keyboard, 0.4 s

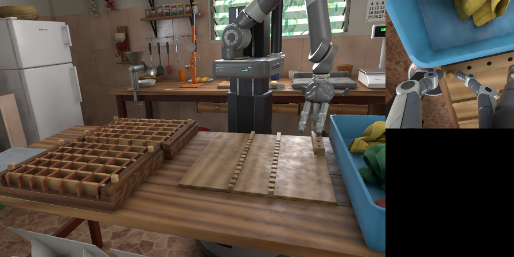R 472 353 1052, 0 100 -1, -57 -1 -82, 27, tips 0 -27 176, 30 124 157, 0 24 178, -30 125 157. Base. Camera 418, -2 30 95, 100 6 0

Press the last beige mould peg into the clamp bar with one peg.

> x11 thumb 0 6 0 middle 0 -5 0
